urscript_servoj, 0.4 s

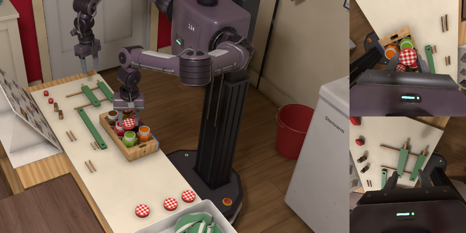R joints 119 78 -127 116 -74 10 17, 395 -330 139, 0 17 -98, -94 -34 -6, 55. L joints 109 26 -113 111 -71 11 56, 422 80 155, 0 0 -100, 89 -46 0, 48. Torso joints 692. Base. Camera 1030 1237 1280, -44 -63 -64, -85 53 7
servoj([2.0811, 1.3565, -2.2186, 2.0169, -1.2903, 0.1719, 0.2897]) # right
rq_move(127) # right
servoj([1.9101, 0.4597, -1.9695, 1.9406, -1.2387, 0.1922, 0.9730]) # left
rq_move(144) # left
set_torso([0.692])
set_base([0.000, 0.000, 0.0000])

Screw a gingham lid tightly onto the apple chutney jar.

servoj([2.0805, 1.3560, -2.2187, 2.0179, -1.2895, 0.1714, 0.2910]) # right
servoj([1.8963, 0.2159, -1.9229, 1.7869, -1.2281, 0.2513, 1.9139]) # left
rq_move(167) # left
set_base([0.000, 0.000, -0.0001])
